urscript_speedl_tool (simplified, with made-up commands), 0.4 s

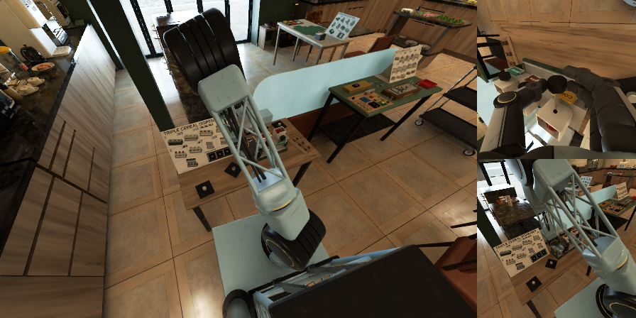R 116 784 615, 46 83 32, -76 56 -33, 34, tips 0 -28 176, 30 21 177, 0 29 179, -30 103 172. Base. Camera 937, 0 80 60, 100 0 0

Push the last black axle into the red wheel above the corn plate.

speedl(in_tool([-0.032, -0.006, 0.001, -0.15, -0.01, 0.01]), a=5)
rq_move(226)
set_thumb([0.000, 0.000, 0.000])
set_index([0.000, 0.000, 0.000])
set_middle([0.000, 0.000, 0.000])
set_ring([0.000, 0.000, 0.000])
set_base([0.000, 0.000, 0.000])
